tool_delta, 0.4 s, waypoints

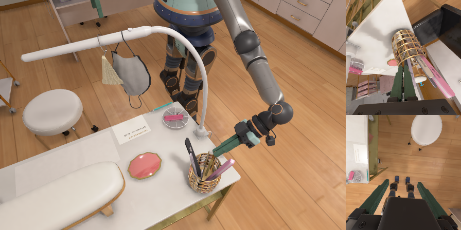R -312 427 874, 0 100 0, -49 0 87, 80. L 147 638 331, -71 67 -20, 7 -22 -97, 3. Camera 793, 0 79 61, 100 0 0

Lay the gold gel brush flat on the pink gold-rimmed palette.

R500500500 L411518414499500502498
